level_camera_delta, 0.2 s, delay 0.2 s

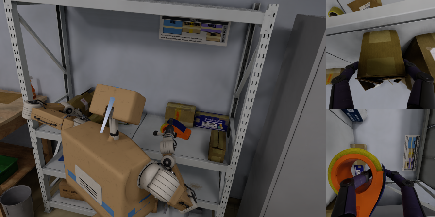R 94 669 1211, 10 -5 99, 5 -100 -5, 20, tips 0 -22 145, 0 14 146. L -451 873 1468, 22 71 67, -95 -1 32, 97, tips 0 58 146, 0 -55 147. Base. Camera 976, 3 43 90, 100 -7 0

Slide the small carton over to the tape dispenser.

R500500500500500500485t500527488i500463477 L562500476500534500485t500484501i500523499 B500500500
